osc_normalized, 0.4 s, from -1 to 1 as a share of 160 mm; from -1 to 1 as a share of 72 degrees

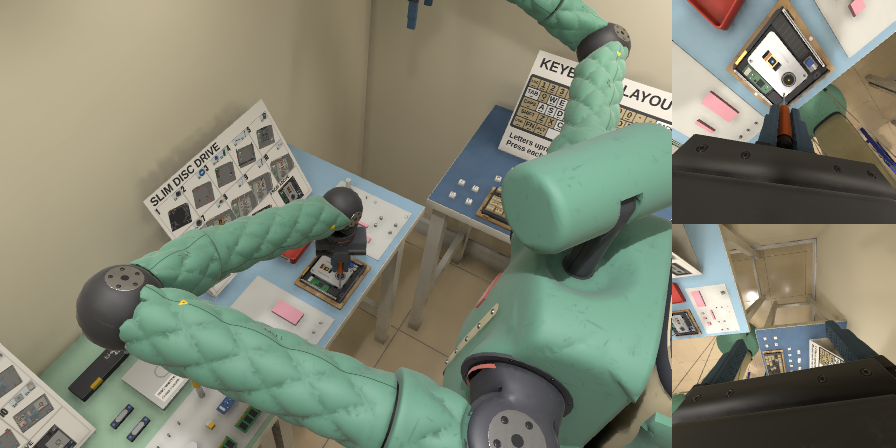R 543 -718 1227, 0 0 -100, 0 -100 0, 110. L 483 -136 905, 0 0 -100, -89 -45 0, 15. Camera 174 535 1978, 27 -57 -78, -90 -44 0

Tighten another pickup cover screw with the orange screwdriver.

[0.000, 0.000, 0.000, 0.000, 0.000, 0.000, -1.00, 0.004, 0.004, -0.001, 0.003, 0.000, 0.596, 0.84]
